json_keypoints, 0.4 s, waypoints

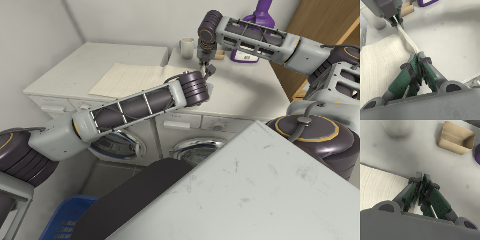R 548 -560 48, 35 -35 -87, -70 -71 0, 5. L 382 -400 58, 41 -68 -61, -86 -52 0, 5. Camera 85 -50 423, 50 -38 -78, -61 -79 0
{"right": {"points": [505.5, -517.3, 152.0, 556.6, -550.7, 47.9, 539.1, -568.5, 48.0]}, "left": {"points": [333.3, -318.4, 130.7, 371.7, -406.6, 57.9, 393.0, -393.7, 57.7]}}

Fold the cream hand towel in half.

{"right": {"points": [505.4, -518.2, 149.6, 561.6, -546.4, 45.4, 533.3, -575.0, 45.6]}, "left": {"points": [333.0, -317.9, 129.1, 364.6, -409.9, 56.1, 398.9, -389.3, 56.0]}}
